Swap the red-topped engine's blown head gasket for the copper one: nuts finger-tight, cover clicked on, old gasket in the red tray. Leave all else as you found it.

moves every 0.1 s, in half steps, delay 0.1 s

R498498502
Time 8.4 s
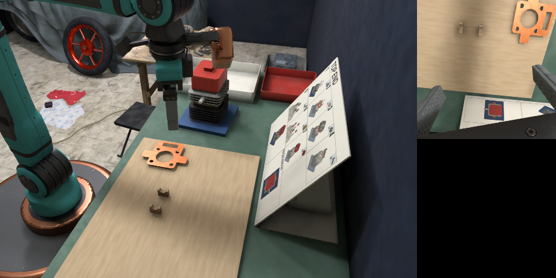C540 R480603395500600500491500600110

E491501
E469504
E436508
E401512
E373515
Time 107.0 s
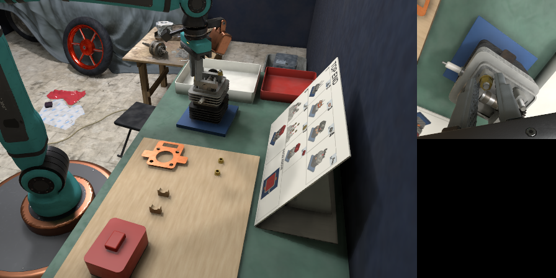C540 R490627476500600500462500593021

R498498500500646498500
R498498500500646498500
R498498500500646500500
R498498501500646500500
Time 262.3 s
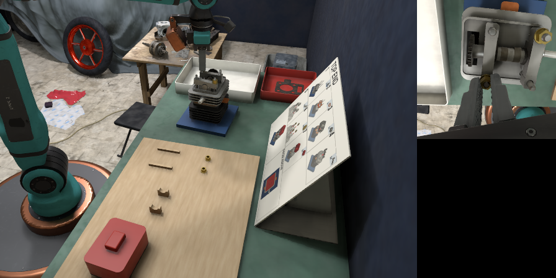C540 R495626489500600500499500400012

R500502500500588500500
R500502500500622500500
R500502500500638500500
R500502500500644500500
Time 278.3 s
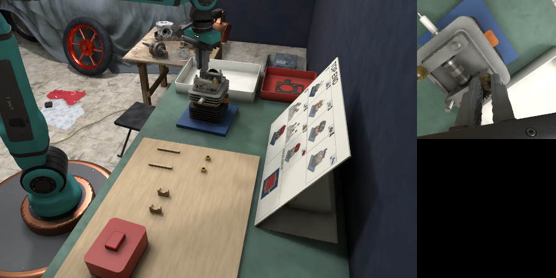C540 R495627489499600500440500580012

R498498499500646497500
R498498499501646498500
R498498500500646500500
R498498500500646500500
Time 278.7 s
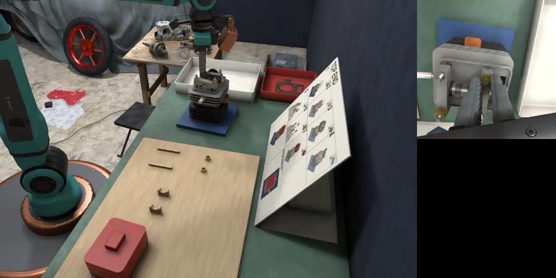C540 R495627489500600500507500600012

R500498500500646500500
R499498498500646500500
R499498498500646500500
R499498499500646500500
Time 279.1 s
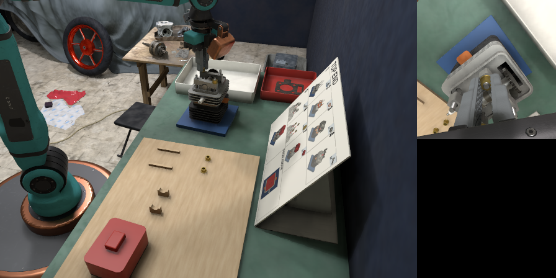C540 R495627490500600500577500564012

R498498499500646500500
R498498499500646500500
R498498500500648500500
R498498500500646500500
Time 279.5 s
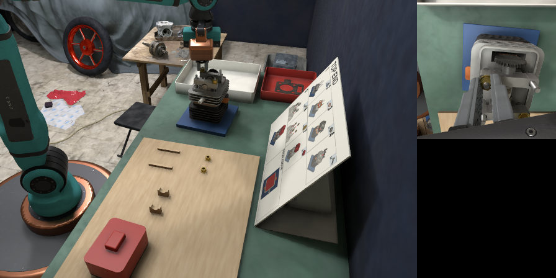C540 R495627490500600500599500488012

R498498499500640500500
R497498499500628500500
R499498498500594500500
R499498499501556501500
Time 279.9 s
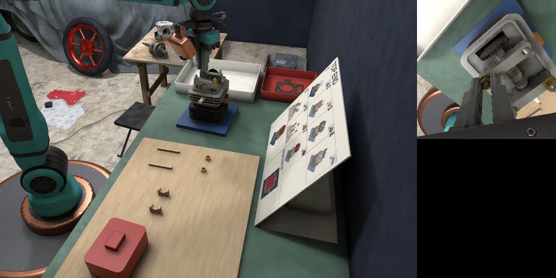C540 R495627490500600500558499419012

hold
hold
hold
hold
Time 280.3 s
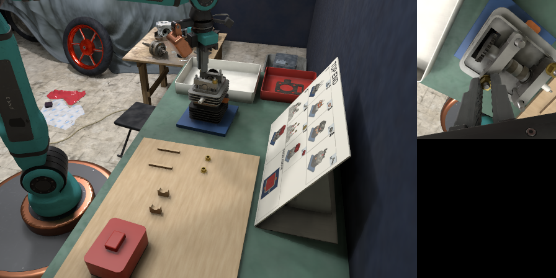C540 R495627490500600500550500413012

R498496499500500500514
R498496499500500500509
hold
hold
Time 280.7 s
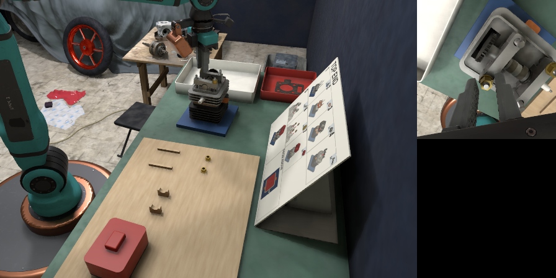C540 R495627489500600500549500413021

R498498499500486500500
R498498499500446500500
R498498499500402500500
R498498499500372500500
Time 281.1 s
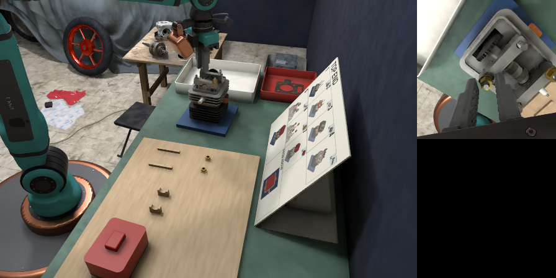C540 R495627489500600500568500426021

R497498500500358500500
R497498500499356498500
R498498501499354498500
R498498499500354498500
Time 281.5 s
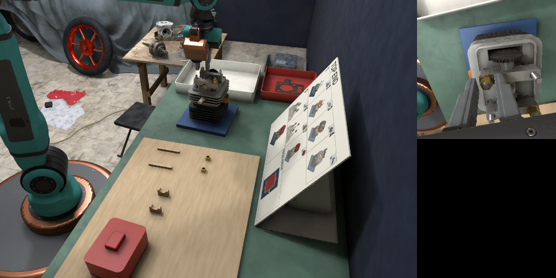C540 R495627489500600500600500496021

R498498500500354500500
R498498500500354500500
R498498499500354500500
R498498499500354500500
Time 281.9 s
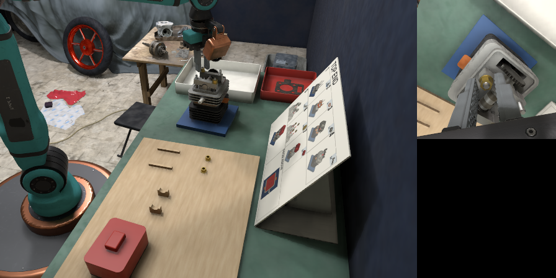C540 R495627490500600500578500563021

R499498499500354500500
R499498498500354500500
R497498499500354500500
R498498498500354500500
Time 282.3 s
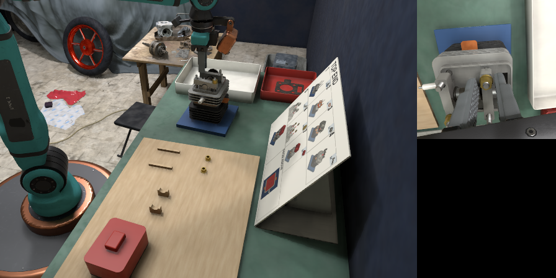C540 R495627490500600499498501600021

R498496500500354500500
R498496500502354500500
R498498499502354501500
R498498499500354500500
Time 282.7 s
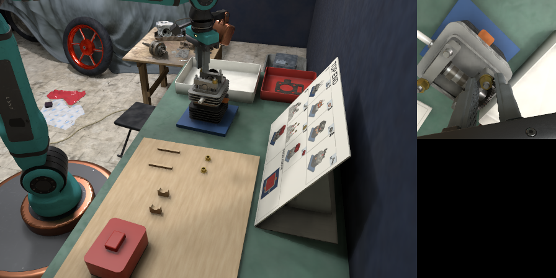C540 R495627490500600500433500574021

R499498499500354500500
R497498499500354500500
R497498499500354500500
R498498498500354500500
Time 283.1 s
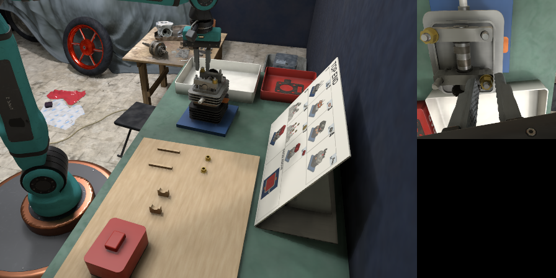C540 R495627490500600500400500492021

R498498500500354500500
R498498499500364500500
R500498500499380502500
R498498499499418502500
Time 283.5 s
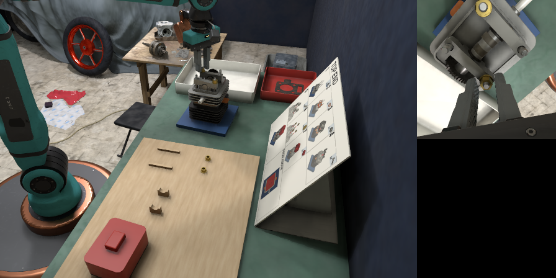C540 R495627490500600500434500425021

R499498499500454500485
hold
hold
hold
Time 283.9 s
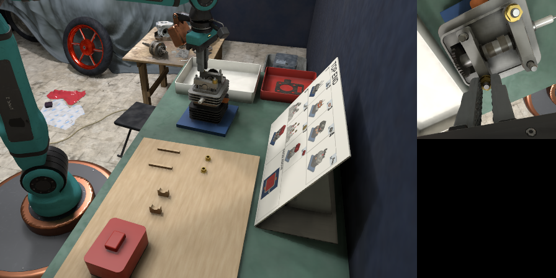C540 R495627489500600500450500413013

R497496499500508500500
R497496499500546500500
R497496499500590500500
R497498499500624500500
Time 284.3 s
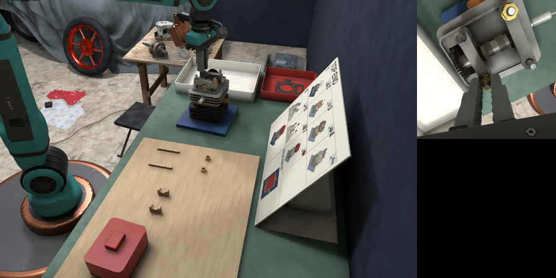C540 R495627489500600500440500420012

R497498500500640500500
R498498499500644500500
R498498499500646500500
R498498499500646500500
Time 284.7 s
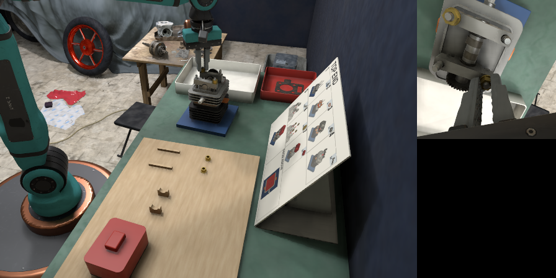C540 R495627489500600500401500483012

R498498500500646500500
R498498500500646500500
R498498501500646500500
R500496500500646500500
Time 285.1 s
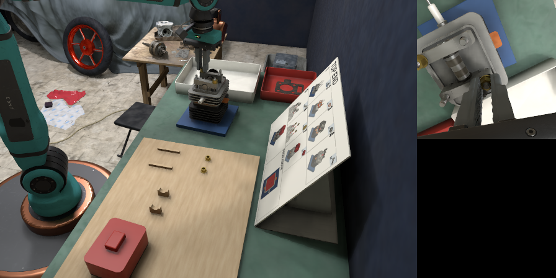C540 R495627489500600500420500560012

R499496499501646499500
R498496499501646498500
R498498499499646497500
R498498500498646500500
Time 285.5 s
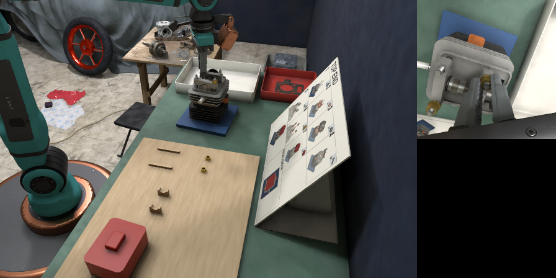C540 R495627489500600500489500599012

R498498500500646500500
R498498500500646500500
R499498498500646500500
R499498498500646500500
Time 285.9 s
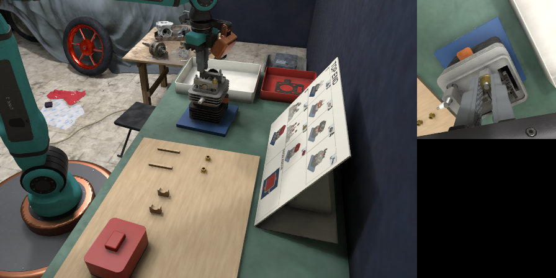C540 R495627490500600500572500570012

R499498499500646500500
R498498499500648500500
R498498499500648500500
R498498500500646500500
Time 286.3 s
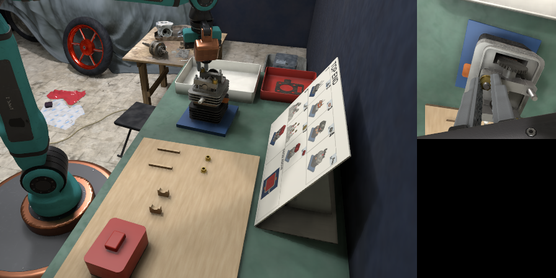C540 R495627490500600500600500506012

R498498500500646500500
R498498499500638500500
R497496499500626500500
R499496498500590500500
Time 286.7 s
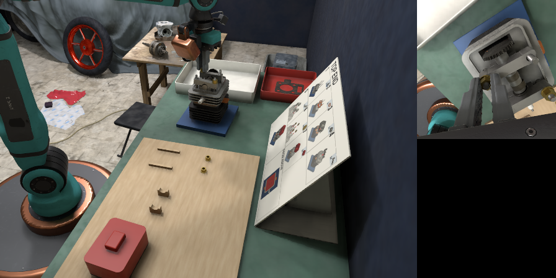C540 R495627490500600500568500427012

R499496499500552500500
hold
hold
hold
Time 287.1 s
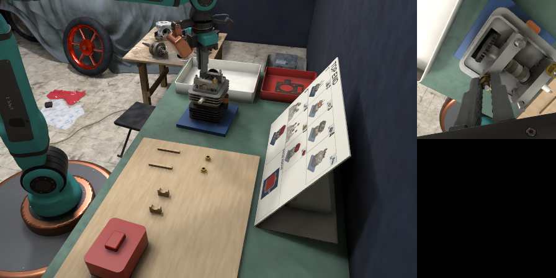C540 R495627490500600500550500413012

hold
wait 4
R498494499500500500514
R498494499500500500509
hold
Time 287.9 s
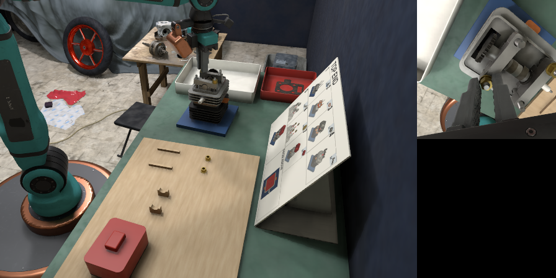C540 R495627489500600500550500413024

R498498499
R498498499500484500500
R498498499500442500500
R498498499500398500500
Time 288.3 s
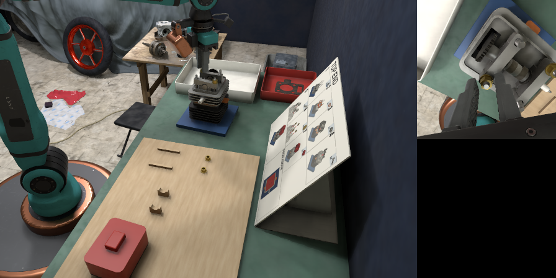C540 R495627489500600500557500418021

R498498499500368500500
R497498500500358500500
R497498500500356500500
R497498499500354500500
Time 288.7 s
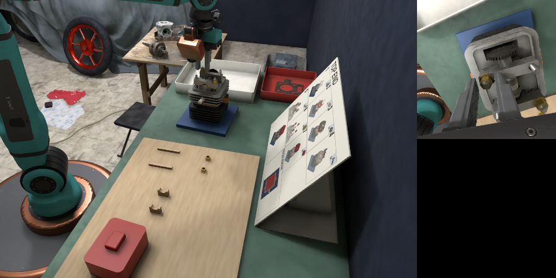C540 R495627489500600500595500469021

R498498498500354500500
R498498500500354500500
R498498500500354500500
R498498499501354498500
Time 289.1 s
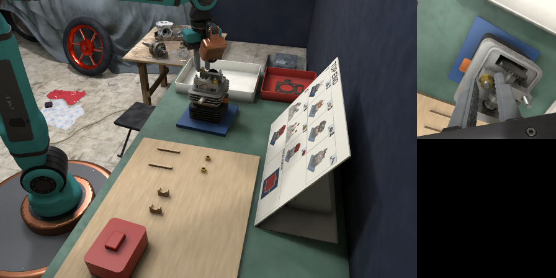C540 R495627489500600500588500547021

R498498499501354498500
R499498499501354499500
R499498498500354500500
R497498499500354500500
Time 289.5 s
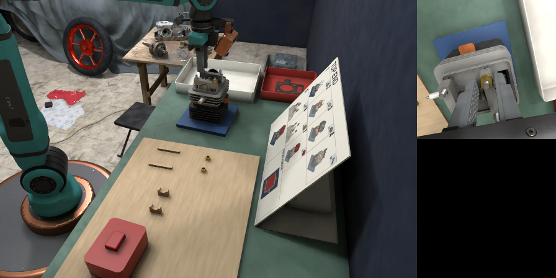C540 R495627489500600500526500597021

R498498500500354500500
R498496500500354500500
R498498500500354500500
R498498499500354500500
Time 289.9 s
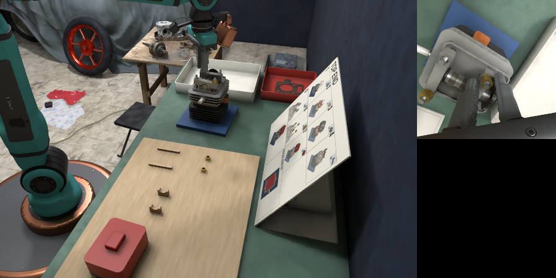C540 R495627490500600500448500585021

R498498499500354500500
R499498498500354500500
R499498498500354500500
R497498499500354500500
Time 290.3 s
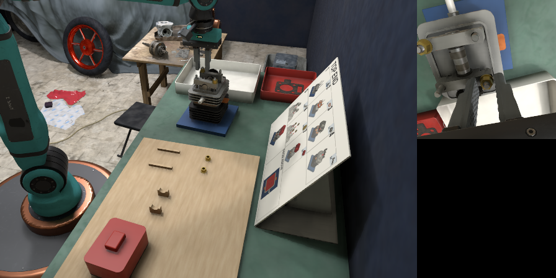C540 R495627489500600500402500521021

R498498500500354500500
R498496500500356500500
R498498499499364502500
R498498499499382502500
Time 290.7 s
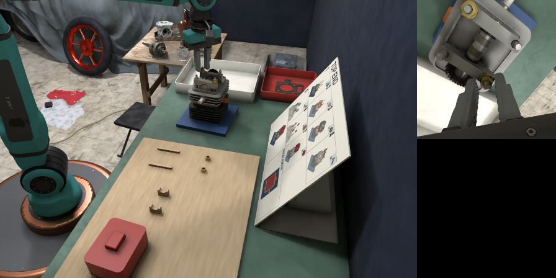C540 R495627490501600500417501444021

R498498499500420500500
R499498498500458500485
hold
hold
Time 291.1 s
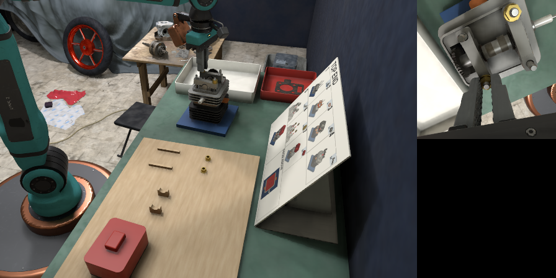C540 R495627489500600500449500414013

hold
R497498499500512500500
R497498499500550500500
R497498499500594500500
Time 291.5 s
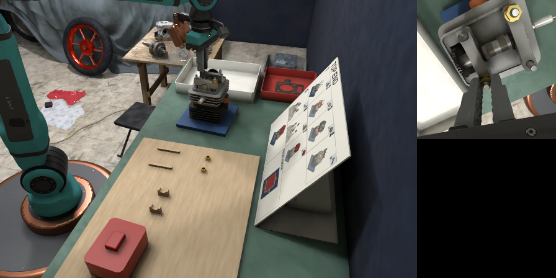C540 R495627489500600500444500417012

R497498499500628500500
R499498499500642500500
R498498499500646500500
R498498499500646500500
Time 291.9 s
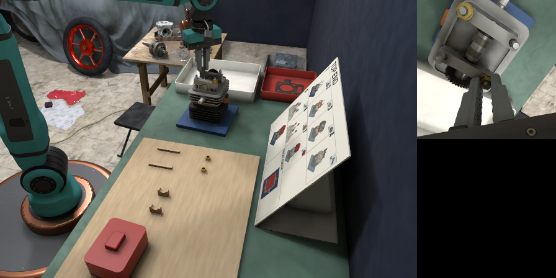C540 R495627489500600500406500466012

R498498500500648498500
R498498500500648498500
R498498500500648498500
R497498499499646498500
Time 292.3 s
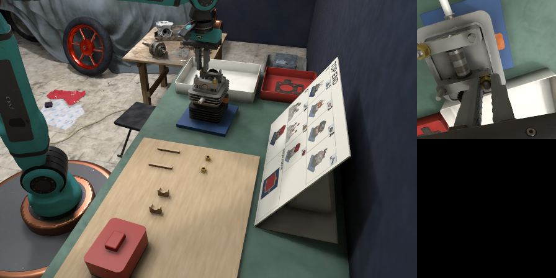C540 R495627489500600500411500546012

R499498498500646500500
R499498499501648499500
R498498499500648500500
R498498499500648500500
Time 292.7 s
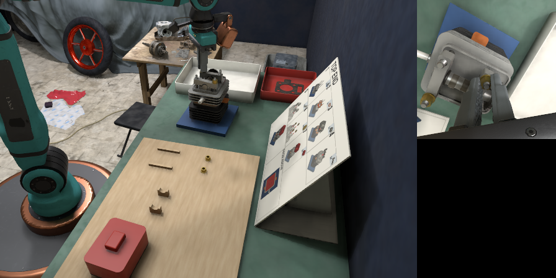C540 R495627489500600500483500599012

R498498500500642500500
R498498498500630500500
R500498498500604500500
R499498498498566501500
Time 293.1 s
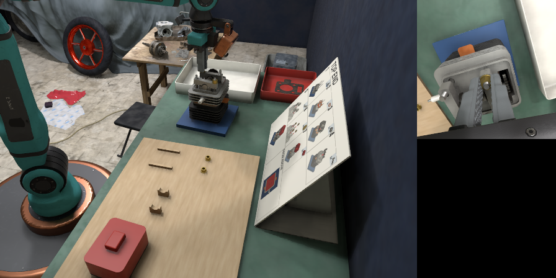C540 R495627490500600501554499584012

hold
hold
R499498498499502498500
hold
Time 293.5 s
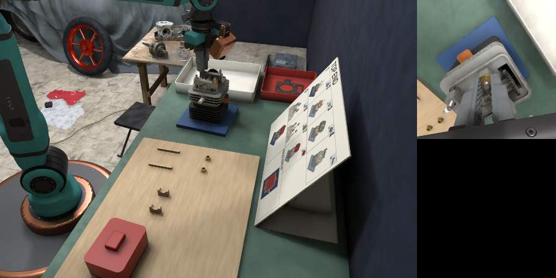C540 R495627490499600500565500576012

hold
R499498498500522500500
R499498498500544500500
R499498499500564500500
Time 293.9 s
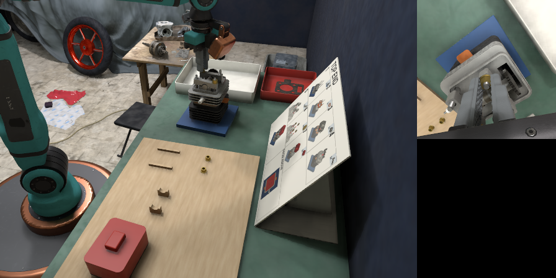C540 R495627490500600500572500570012

R499498499500572500500
R498498499500574500500
R498498499500574500500
R498498499500574500500
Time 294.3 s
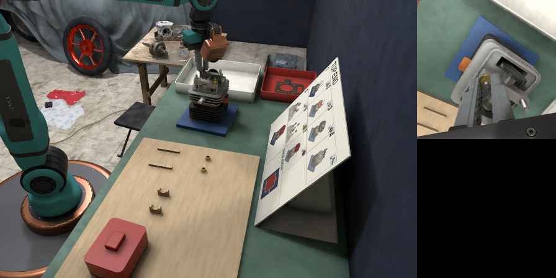C540 R495627490500600500593500536012

R499498497500574500500
R499498498500576500500
R498498498500572500500
R498498498500560500500
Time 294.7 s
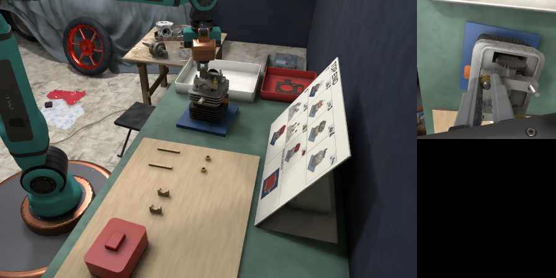C540 R495627490500600500600500501013

R498498498500494500500
hold
hold
R498498500
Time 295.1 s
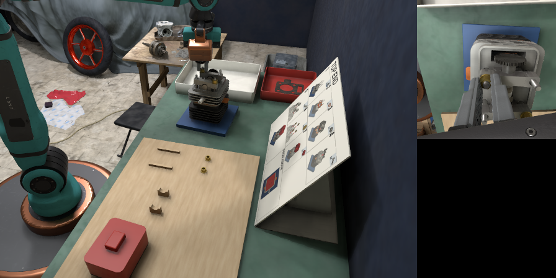C540 R495627489500600500600500496013

hold
R498498500500498500515
R498498500500498500512
hold
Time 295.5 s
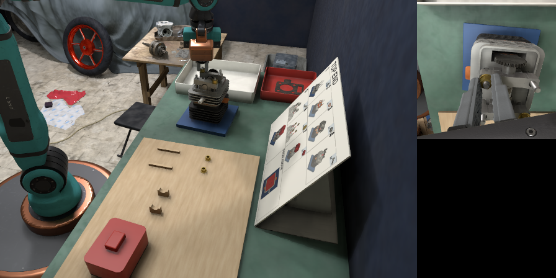C540 R495627489500600500600500498023

hold
R498496500
R498482500
R498466498
R500446490500494498500
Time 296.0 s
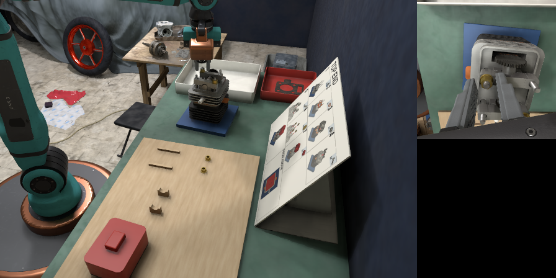C540 R495625490500600500600500498025

R500436478500488500506
R501442448500478500500
R505460414500466500500
R507484378500452500500
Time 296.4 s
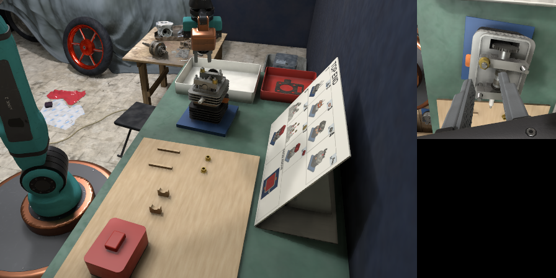C540 R495617485500600500600500506031

R509506352500438500500
R509524339500428500500
R509536336498422500500
R509550338499418497500
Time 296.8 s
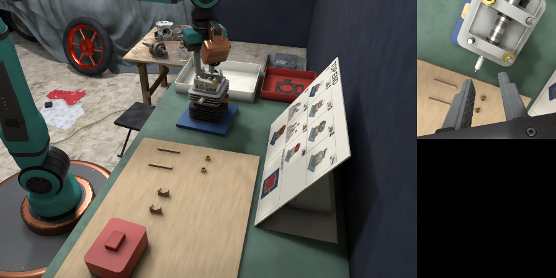C540 R497618462500600501592500539031

R509564344498416499500
R506586357498416499500
R507606374498418499500
R504624401499424499500
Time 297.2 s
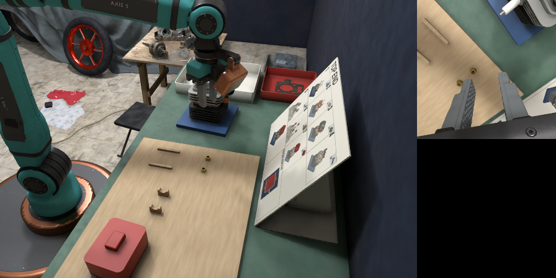C540 R499632436500600501561499579031

R502632428499432498500
R501624455497446499500
R499608476497458499500
R498582490497472499500
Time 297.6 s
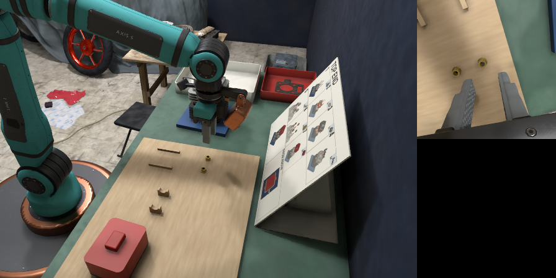C540 R500650426499600501534499594031

R497560499499482498500
R498536501
hold
R498506500
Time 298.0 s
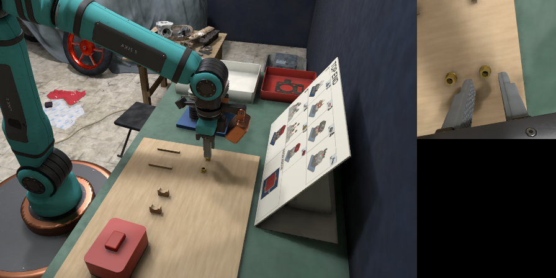C540 R500660426500600500524500597031

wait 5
R499498502
hold
hold
R499498502
hold
